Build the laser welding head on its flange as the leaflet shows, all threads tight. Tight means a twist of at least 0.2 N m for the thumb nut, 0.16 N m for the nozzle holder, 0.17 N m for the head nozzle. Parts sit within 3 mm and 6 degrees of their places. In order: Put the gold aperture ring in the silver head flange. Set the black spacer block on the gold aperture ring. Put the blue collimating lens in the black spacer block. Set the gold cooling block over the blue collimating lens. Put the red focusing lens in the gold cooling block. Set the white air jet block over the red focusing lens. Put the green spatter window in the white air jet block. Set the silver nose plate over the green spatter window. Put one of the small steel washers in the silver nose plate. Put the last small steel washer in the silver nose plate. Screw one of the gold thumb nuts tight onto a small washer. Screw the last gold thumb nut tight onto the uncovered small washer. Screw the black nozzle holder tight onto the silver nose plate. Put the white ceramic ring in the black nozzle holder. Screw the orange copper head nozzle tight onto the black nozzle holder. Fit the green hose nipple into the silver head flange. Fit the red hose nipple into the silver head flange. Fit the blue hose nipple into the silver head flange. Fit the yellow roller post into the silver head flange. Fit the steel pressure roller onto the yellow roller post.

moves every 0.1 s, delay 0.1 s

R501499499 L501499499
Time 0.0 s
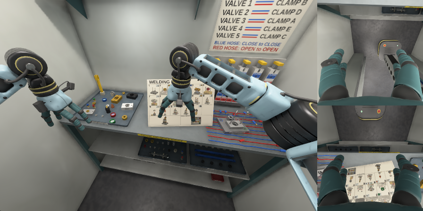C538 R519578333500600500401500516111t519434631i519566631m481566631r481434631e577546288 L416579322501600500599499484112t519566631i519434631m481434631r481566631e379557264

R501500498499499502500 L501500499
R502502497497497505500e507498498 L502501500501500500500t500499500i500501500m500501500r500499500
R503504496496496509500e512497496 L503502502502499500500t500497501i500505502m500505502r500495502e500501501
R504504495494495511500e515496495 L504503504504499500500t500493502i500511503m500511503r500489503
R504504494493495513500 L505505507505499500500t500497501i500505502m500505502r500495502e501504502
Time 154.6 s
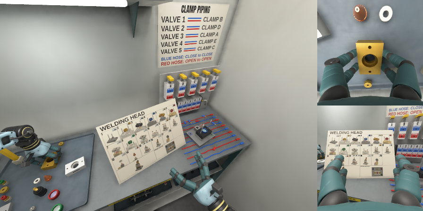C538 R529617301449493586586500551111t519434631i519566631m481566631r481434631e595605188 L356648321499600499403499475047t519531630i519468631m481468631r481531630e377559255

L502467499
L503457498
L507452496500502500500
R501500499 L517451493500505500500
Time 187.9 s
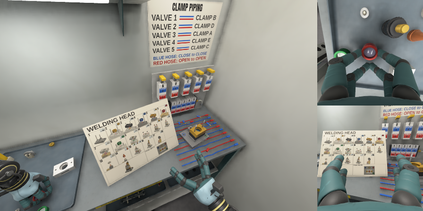C538 R529616301449493586586500551111t519434631i519566631m481566631r481434631e594605188 L378645284499600501449499586029t519522630i519476631m481494631r481504631e380555216

L503456500500501500500
L511454502500504500500
L521454505500507500500
L530456508500510500500e501498497
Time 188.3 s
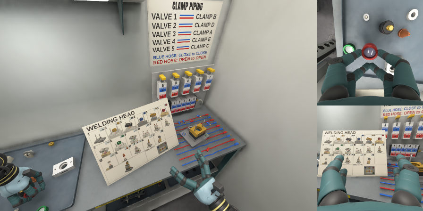C538 R529615301449493586586500551111t519434631i519566631m481566631r481434631e595605188 L379632285499600502451498587029t519522630i519476631m481494631r481504631e382551212

Re500497500 L535457510499512500500
L537456512499513500500e496502507
L539457512499514500500
L540455513500514500500
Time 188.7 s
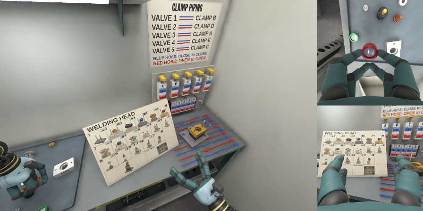C538 R529616301449493586586500551111t519434631i519566631m481566631r481434631e594605188 L389620288499600501462498592029t519521630i519476631m481494631r481504631e382553213

L541456512500514499500
L541456512500514499500
L540457512499514499500e489505531
L542462513499513500500
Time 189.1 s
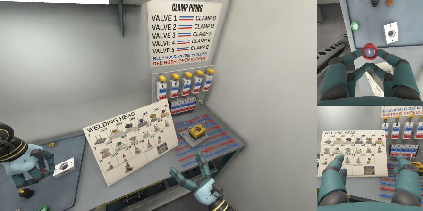C538 R529617301449493586586500551111t519434631i519566631m481566631r481434631e594605188 L402606292499600502476498597029t519521630i519476631m481494631r481504631e379554219

L546468514499513500500
L551475515500512499500
L554480515500512499500
L555484514500512499500
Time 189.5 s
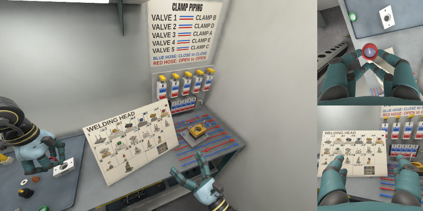C538 R529616301449493586586500551111t519434631i519566631m481566631r481434631e594605188 L416596296499600501489498599029t519521630i519476631m481494631r481504631e375554234

L556485514500512499500
L556485514500512499500
L556484514500511499500t500487496i500524491m500522487
L557485513500511499500
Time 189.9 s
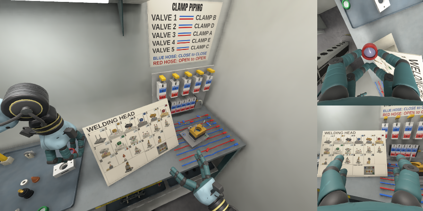C538 R529616301449493586586500551111t519434631i519566631m481566631r481434631e594605188 L432591301499600501502499600029t519521630i519476631m481494631r481504631e376554255

L557488514500511499500
L556495515500510500500
L554503518500508500500
L553509519500507499500e535502554
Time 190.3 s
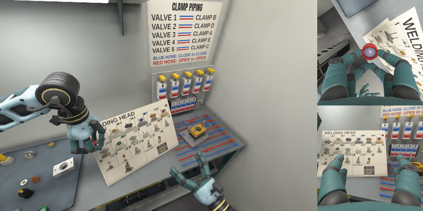C538 R529616301449493586586500551111t519434631i519566631m481566631r481434631e594605188 L450588305499600501514499599029t519521630i519477631m481494631r481504631e385555277

Re501501500 L553513520500507499500
L554514520501507499500e540502545
Re501503500 L554515520501507499500
L554515521501506499500
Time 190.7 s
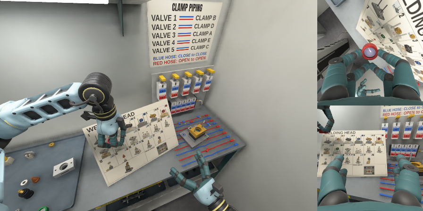C538 R529617301449493586586500551111t519434631i519566631m481566631r481434631e594605188 L468593313499600500522500598029t519521630i519477631m481494631r481504631e397557292

L554515521501506499500
L554514521501506499500
L553514522501506499500e548501526
L552513521501507500500
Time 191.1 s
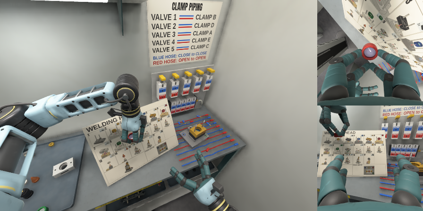C538 R529616301449493586586500551111t519434631i519566631m481566631r481434631e594605188 L483596319499600500528500596029t519521630i519477631m481494631r481504631e412558303

L551513520501507500500
L550513519502507499500
L549513519502506499500
L544512517501505499500
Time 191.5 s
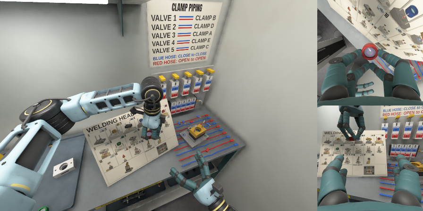C538 R529617301449493586586500551111t519434631i519566631m481566631r481434631e594605188 L499601325499600500535500594029t519521630i519477631m481494631r481504631e428559308

L539511516501504499500
L530508513501504499500
L522506510
L513504506
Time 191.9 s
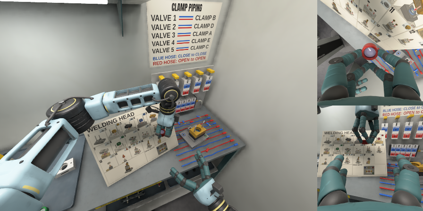C538 R529617301449493586586500551111t519434631i519566631m481566631r481434631e593605187 L511604330499600500539500592029t519521630i519477631m481494631r481504631e439559310

hold
hold
hold
hold
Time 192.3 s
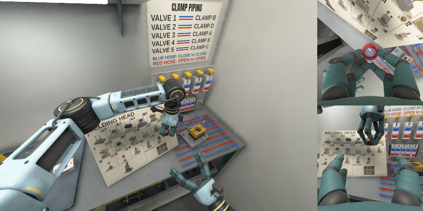C538 R529617301449493586586500551111t519434631i519566631m481566631r481434631e594605188 L514605331500600501540499592029t519521630i519477631m481494631r481504631e441559310

hold
hold
L498499499
L497499499
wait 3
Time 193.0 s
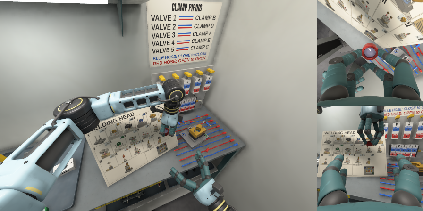C538 R529617301449493586586500551111t519434631i519566631m481566631r481434631e594605188 L513605332500600501540499592029t519521630i519477631m481494631r481504631e440559310

hold
B501498500
B506490500
L500500499 B513479500
B520467500
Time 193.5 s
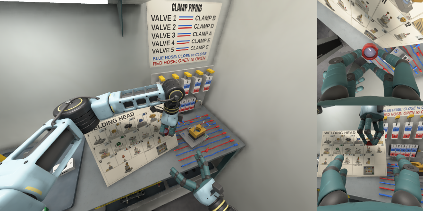C538 R530617301449493586586500551111t519434631i519566631m481566631r481434631e597605189 L514605332500600502540498592029t519521630i519477631m481494631r481504631e444559311

B526457500
B531450500
B533447500
B533447500
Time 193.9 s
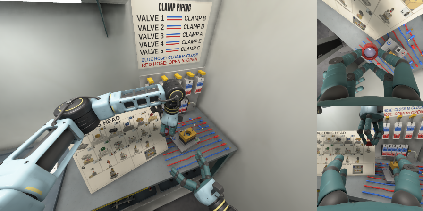C538 R529617301449493586586500551111t519434631i519566631m481566631r481434631e597605189 L513605332500600501540499592029t519521630i519477631m481494631r481504631e443559311

B532449500
B529454500
B523461500
B517471500
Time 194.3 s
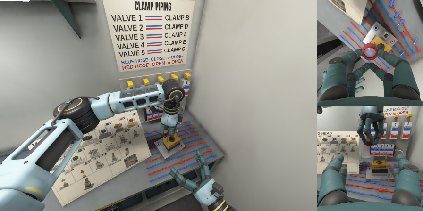C538 R529617300449493586586500551111t519434631i519566631m481566631r481434631e595605188 L513605331500600501540499592029t519521630i519477631m481494631r481504631e441559310

Lt500488497i500524490 B510483501
hold
hold
hold
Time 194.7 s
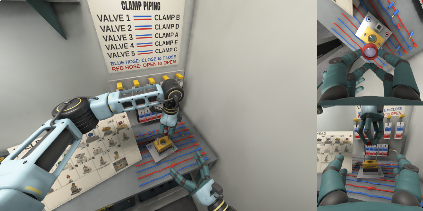C538 R528617300449493586586500551111t519434631i519566631m481566631r481434631e592605187 L512605331500600501540499592029t519523631i519478630m481494631r481504631e438559309

Lt500485496i500522491
hold
hold
hold
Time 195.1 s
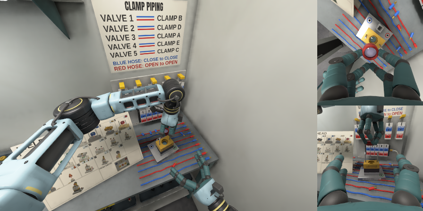C538 R529617301449493586586500551111t519434631i519566631m481566631r481434631e593605188 L513605331500600501540499592029t519523631i519478630m481494631r481504631e440559310

hold
hold
L499501499
L500503500
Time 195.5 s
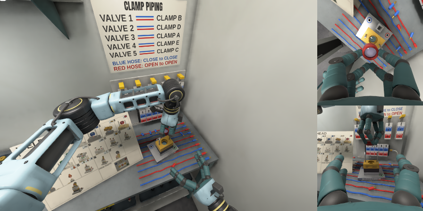C538 R529617301449493586586500551111t519434631i519566631m481566631r481434631e594605188 L513605331500600501540499592029t519523631i519478630m481494631r481504631e440559310

L500504501
L499505502501500499500
L498506502
L498506503
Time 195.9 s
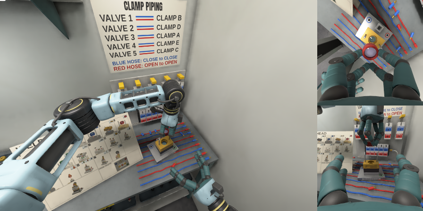C538 R529617301449493586586500551111t519434631i519566631m481566631r481434631e594605188 L513607332500600501540499592029t519523631i519478630m481494631r481504631e440560310

L498506503501500499500
L499506502
L499507502
L499507502501500500500
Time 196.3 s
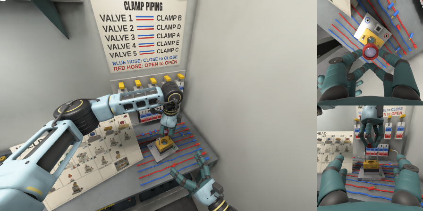C538 R529617301449493586586500551111t519434631i519566631m481566631r481434631e594605188 L513609333501600502540497592029t519523631i519478630m481494631r481504631e439561310

L498507502502500500500
L498507502
L499507501
L499507500
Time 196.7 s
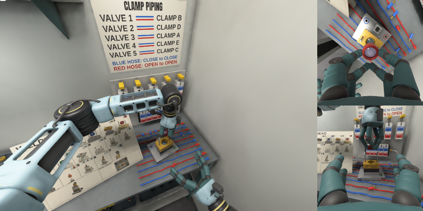C538 R529617301449493586586500551111t519434631i519566631m481566631r481434631e594605188 L513611334501600504540496592029t519523631i519478630m481494631r481504631e439562310

L499507500
L499507499500500499500
L499507499
L500507499
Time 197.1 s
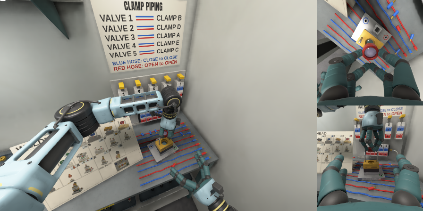C538 R529617301449493586586500551111t519434631i519566631m481566631r481434631e594605188 L513614334501600504540496592029t519523631i519478630m481494631r481504631e439563310

L500507499
L500508499
L499508499
L499507499
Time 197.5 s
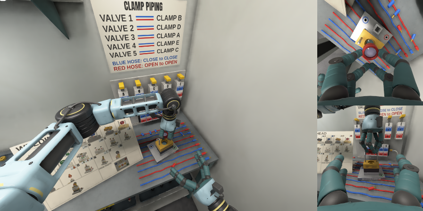C538 R529617301449493586586500551111t519434631i519566631m481566631r481434631e594605188 L513616334502600504540496592029t519523631i519478630m481494631r481504631e439564309

L499507499
L499507499
L499507499
L499507499
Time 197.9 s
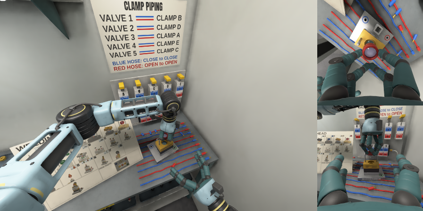C538 R529617301449493586586500551111t519434631i519566631m481566631r481434631e594605188 L513619334502600504540496592029t519523631i519478630m481494631r481504631e439565309

L499507499
L499507499
L499507500
L499507500
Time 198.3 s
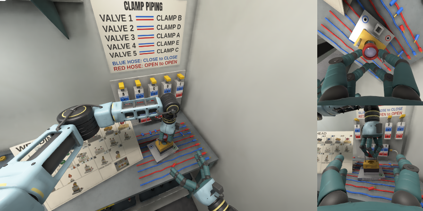C538 R529617301449493586586500551111t519434631i519566631m481566631r481434631e594605188 L513621334502600504540496592029t519523631i519478630m481494631r481504631e439566309

L499507500
L499508499
L499508499
L500508499
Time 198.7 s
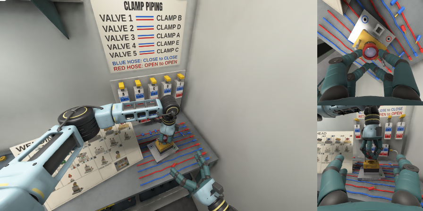C538 R529617301449493586586500551111t519434631i519566631m481566631r481434631e594605188 L513624335502600504540496592029t519523631i519478630m481494631r481504631e439568309

L500508499
L500508499
L499507499
L499505499
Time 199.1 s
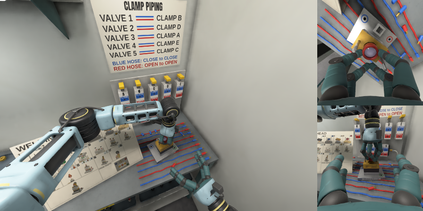C538 R529617301449493586586500551111t519434631i519566631m481566631r481434631e594605188 L513627335502600504540496592029t519523631i519478630m481494631r481504631e439569309

hold
hold
hold
hold
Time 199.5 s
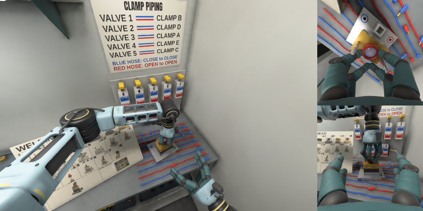C538 R529617301449493586586500551111t519434631i519566631m481566631r481434631e594605188 L513627335502600504540496592029t519523631i519478630m481494631r481504631e439569309

L500500499
L501500498
hold
L501500498
L500500499
L500501499
hold
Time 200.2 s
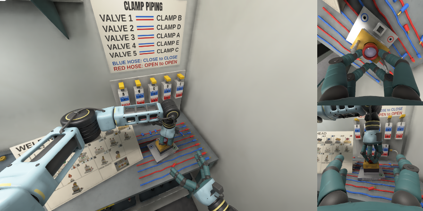C538 R529617301449493586586500551111t519434631i519566631m481566631r481434631e594605188 L513628334502600504540496592029t519523631i519478630m481494631r481504631e439569309

L499502499
hold
hold
L500501500
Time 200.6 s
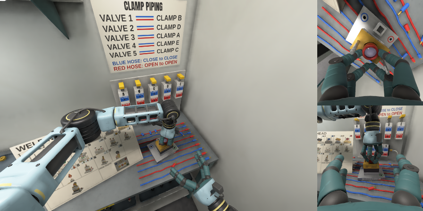C538 R529617301449493586586500551111t519434631i519566631m481566631r481434631e594605188 L513628334502600504540496592029t519523631i519478630m481494631r481504631e439570309

hold
L500501500
hold
L499501499
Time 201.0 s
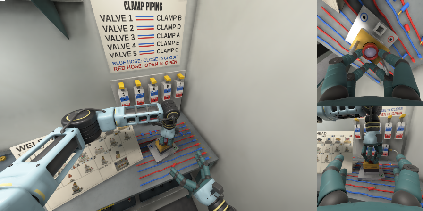C538 R529617301449493586586500551111t519434631i519566631m481566631r481434631e594605188 L513629335502600504540496592029t519523631i519478630m481494631r481504631e440570309

Lt500485495i500521492
L499501499
L499501499
L499502499
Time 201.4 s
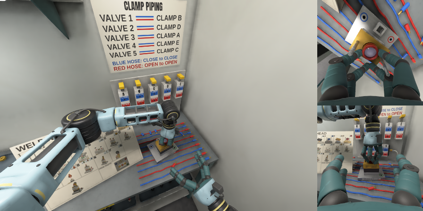C538 R529617301449493586586500551111t519434631i519566631m481566631r481434631e594605188 L513629335502600504540496592028t519522631i519478630m481494631r481504631e440570309

hold
hold
L499501499
L499502499
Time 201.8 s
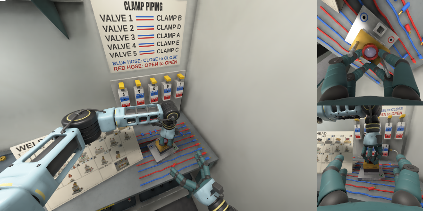C538 R529617301449493586586500551111t519434631i519566631m481566631r481434631e594605188 L513630335502600504540496592028t519522631i519478630m481494631r481504631e440570309

hold
L499502499
L499499499
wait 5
Lt500491497i500513496m500514493r500486493
L500500499t500498500i500502500m500502499r500498499
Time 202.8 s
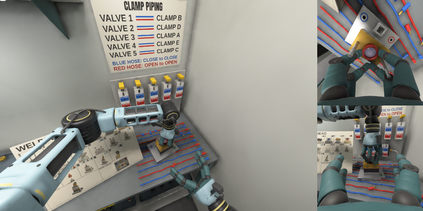C538 R529617301449493586586500551111t519434631i519566631m481566631r481434631e594605188 L513630335502600504540496592029t519522631i519478630m481494631r481504631e439570309

Lt500502500i500498500m500498500r500502500
Lt500504500i500497500m500496500r500504500
Lt500508500i500492500m500489500r500511500
Lt500513500i500485501m500478500r500524500
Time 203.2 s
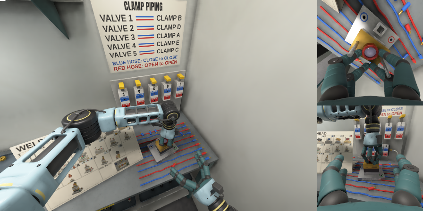C538 R529617301449493586586500551111t519434631i519566631m481566631r481434631e594605188 L513630335502600504540496592036t519527631i519475630m481489631r481509631e440570309

Lt500508500i500483501
Lt500501499i500484500
Lt500496500i500487500
Li500490500
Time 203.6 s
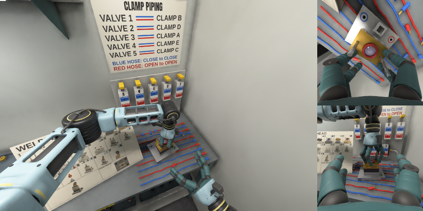C538 R529617301449493586586500551111t519434631i519566631m481566631r481434631e594605188 L513630335502600504540496592057t519534631i519460631m481471631r481529631e440570309

Li500494500
Li500497500
Li500499500
Li500502500
Li500503501
Li500504501
Li500506501
Li500506500
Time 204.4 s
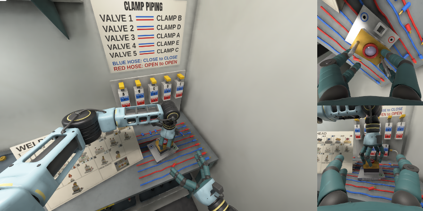C538 R529617301449493586586500551111t519434631i519566631m481566631r481434631e594605188 L513630335501600503540496592057t519531631i519458631m481469631r481530631e440570309

Li500507500
Li500507500
Li500507500
L499499499
L499498500i500506500
L499495500
L500489499i500502500
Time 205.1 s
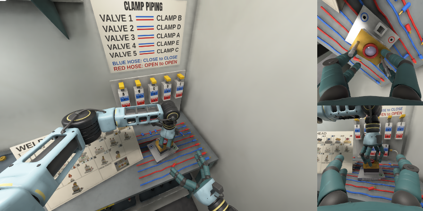C538 R529617301449493586586500551111t519434631i519566631m481566631r481434631e594605188 L513629335502600504540496592050t519531631i519465631m481469631r481530631e440570309

L500482498
L500474498i500503500
L500467498i500504500
L498463497500499500500t500501500i500503500m500499500r500501500
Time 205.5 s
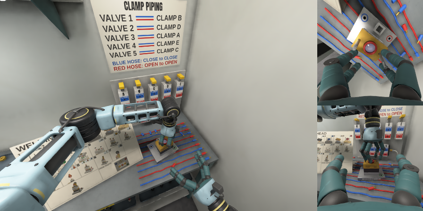C538 R529617301449493586586500551111t519434631i519566631m481566631r481434631e594605188 L513621334502600504540496592047t519531631i519468631m481469631r481530631e439567309

L495461496500497500500i500501500
L489463492500493501500t500503500i500498500m500497500r500503500
L481467486499488501500r500503500
L474470481499483501500t500504500i500496500m500495500r500505500
